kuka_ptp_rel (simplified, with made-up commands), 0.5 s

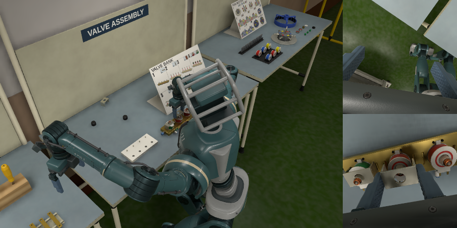R joints 78 89 -76 135 91 -92 66, 296 -335 898, -1 0 -100, -34 -94 0, 52. L joints -9 136 19 79 134 -102 6, 395 427 1188, 0 0 -100, 0 -100 0, 110. Torso joints 322. Base. Camera -177 885 2039, 29 -69 -66, -92 -39 0

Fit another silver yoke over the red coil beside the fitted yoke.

R: PTP_REL {A1 -2.16, A2 -0.06, A3 -1.61, A4 -0.19, A5 -2.74, A6 2.59, A7 0.17}
R: GRIP(47.6)
